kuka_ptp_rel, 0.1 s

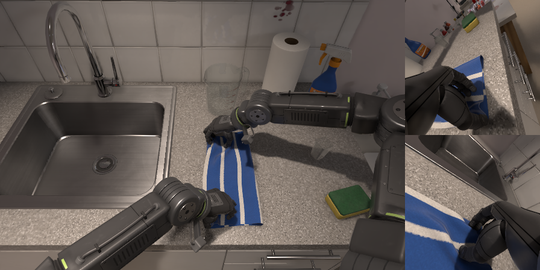R joints -50 106 38 103 97 -37 0, 520 -367 13, 0 0 -100, 92 40 0, 37, tips 13 18 104, 17 66 105, 4 69 105, -10 65 102, -23 67 92. L joints 92 3 -96 96 102 -48 -18, 355 -184 18, 0 0 -100, 28 96 0, 43, tips 13 -12 104, 18 -67 106, 3 -67 105, -10 -67 102, -23 -69 92. Torso joints 669. Camera 209 24 633, 45 -46 -76, -71 -70 1

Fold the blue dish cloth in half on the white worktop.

R: PTP_REL {A1 -0.20, A2 0.26, A3 0.02, A4 -0.12, A5 0.04, A6 0.23, A7 0.11}
R: GRIP(17.8)
R: SET_thumb({thumb_x 0.2, thumb_y 1.3, thumb_z -0.2})
R: SET_index({index_x 0.2, index_y -1.4, index_z -0.5})
R: SET_middle({middle_x -0.8, middle_y -3.7, middle_z -0.8})
R: SET_ring({ring_x 0.0, ring_y -2.7, ring_z 0.1})
R: SET_little({little_x 0.0, little_y -2.7, little_z 0.0})
L: GRIP(42.4)
